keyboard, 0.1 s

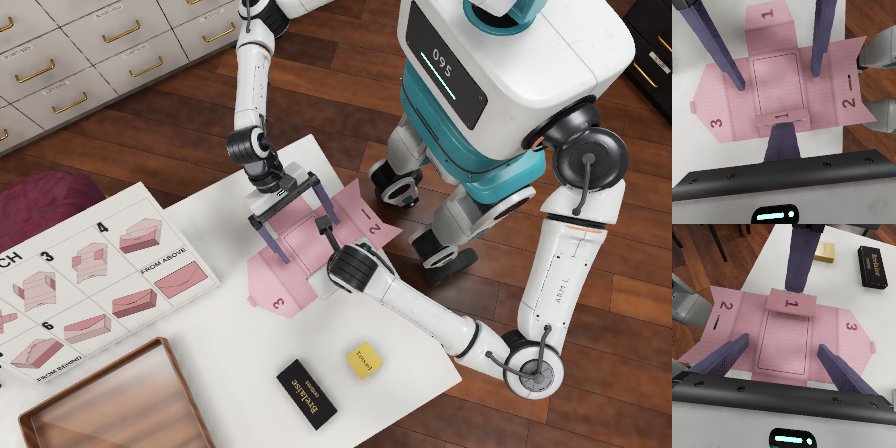R -89 935 259, 37 81 -45, -78 0 -63, 128. L -36 925 190, -16 97 21, 79 0 61, 0. Base. Camera 1793, -3 95 30, 100 3 0

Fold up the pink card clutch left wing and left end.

L> f3 w1
